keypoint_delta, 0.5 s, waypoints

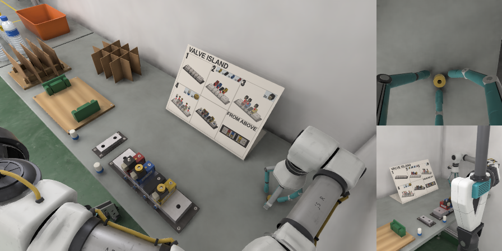R 293 682 286, 0 100 0, 32 0 -95, 42, tips 0 -27 199, 24 13 200, -24 14 199. Base. Camera 696, 2 75 66, 100 -2 0

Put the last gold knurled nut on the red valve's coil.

R499502500t500501500i500499500m500500500 B500500500
